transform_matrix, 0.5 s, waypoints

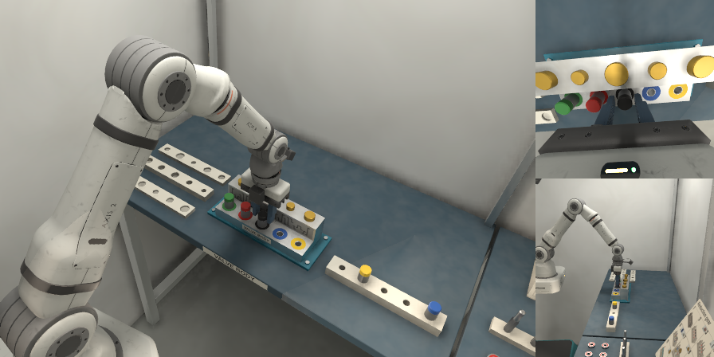R 560 -134 74, 1 0 -100, -16 -99 0, 34. Base. Camera -104 -415 850, 68 28 -67, 42 -90 5
matrix: 0.988 -0.156 0.005 0.560 -0.156 -0.988 -0.001 -0.134 0.005 0.000 -1.000 0.074; gripper: 0.034
base: 0.000 0.000 0.000

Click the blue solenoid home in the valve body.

matrix: 0.988 -0.156 0.004 0.551 -0.156 -0.988 0.000 -0.197 0.004 -0.001 -1.000 0.115; gripper: 0.038
